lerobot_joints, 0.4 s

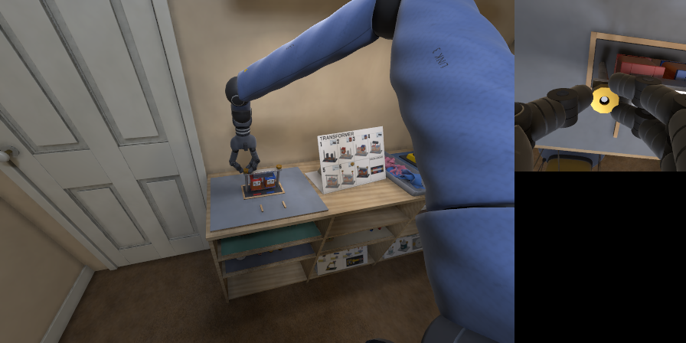R joints 127 19 -134 99 -55 29 -108, 802 -104 159, 0 0 -100, 7 -100 0, 15, tips 0 -18 175, 15 17 177, -15 21 177. Torso joints 597. Camera 143 -22 628, 79 -17 -59, -21 -98 0
{"j1.pos": 126.5, "j2.pos": 18.9, "j3.pos": -133.5, "j4.pos": 99.1, "j5.pos": -55.5, "j6.pos": 29.1, "j7.pos": -108.1, "grip.pos": 10, "thumb_x.pos": 0.0, "thumb_y.pos": -18.4, "thumb_z.pos": 175.4, "index_x.pos": 15.2, "index_y.pos": 16.9, "index_z.pos": 176.7, "middle_x.pos": -15.2, "middle_y.pos": 21.5, "middle_z.pos": 177.5, "t1.pos": 596.7}

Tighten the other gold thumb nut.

{"j1.pos": 122.9, "j2.pos": 22.0, "j3.pos": -126.9, "j4.pos": 98.1, "j5.pos": -62.5, "j6.pos": 26.6, "j7.pos": -63.7, "grip.pos": 0, "thumb_x.pos": 0.0, "thumb_y.pos": 2.8, "thumb_z.pos": 165.4, "index_x.pos": 15.2, "index_y.pos": 1.9, "index_z.pos": 171.7, "middle_x.pos": -15.2, "middle_y.pos": 3.5, "middle_z.pos": 171.5, "t1.pos": 595.7}
